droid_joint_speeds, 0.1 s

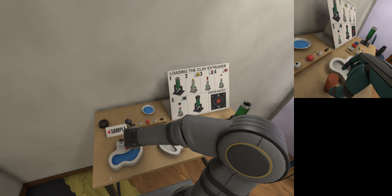R joints 89 18 120 142 -68 67 162, 378 19 84, 39 5 -92, 15 -99 0, 33, tips 13 8 104, 12 71 105, 5 37 62. Torso joints 454. Base. Camera 21 136 636, 74 -20 -64, -27 -96 0

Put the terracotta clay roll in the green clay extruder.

[-0.10, -0.75, -0.29, -0.05, 0.31, -0.70, -0.05, 0.59, 0.000, 0.000, 0.000, 0.000, 0.000, 0.000, 0.000, 0.000, 0.000, 0.005, 0.000, 0.000, 0.00]
